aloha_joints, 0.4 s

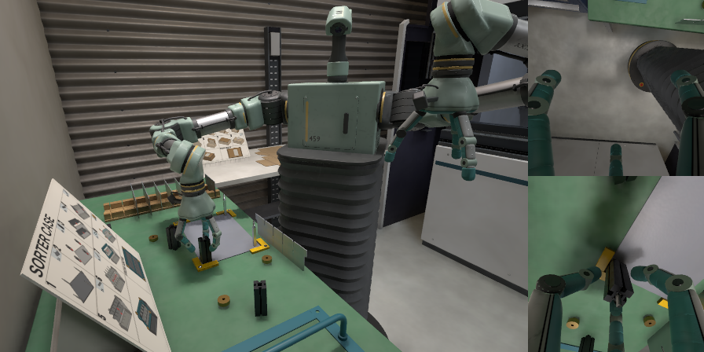R joints 73 50 -82 110 -133 106 61, 449 -244 59, -4 4 -100, -82 58 5, 45, tips 0 -30 147, 26 15 146, -27 16 147. L joints 112 58 -80 123 -115 136 -70, 362 271 320, 0 0 -100, 0 -100 0, 142, tips 0 82 147, 71 -41 147, -71 -41 147. Torso joints 405. Base. Camera 981 210 472, -85 -42 -32, -44 90 -3
[1.948, 1.005, -1.395, 2.146, -2.002, 2.365, -1.227, 1.00, 0.000, 0.082, 0.147, 0.071, -0.041, 0.147, -0.071, -0.041, 0.147, 1.280, 0.875, -1.439, 1.922, -2.313, 1.851, 1.065, 0.32, 0.000, -0.030, 0.147, 0.026, 0.015, 0.146, -0.027, 0.016, 0.147, 0.405, 0.000, 0.000, 0.000]

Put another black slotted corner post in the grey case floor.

[1.948, 1.005, -1.395, 2.147, -2.002, 2.365, -1.227, 1.00, 0.000, 0.082, 0.147, 0.071, -0.041, 0.147, -0.071, -0.041, 0.147, 1.343, 0.882, -1.430, 1.943, -2.284, 1.910, 1.050, 0.33, 0.000, -0.031, 0.146, 0.027, 0.016, 0.147, -0.027, 0.016, 0.147, 0.405, 0.000, 0.000, 0.000]
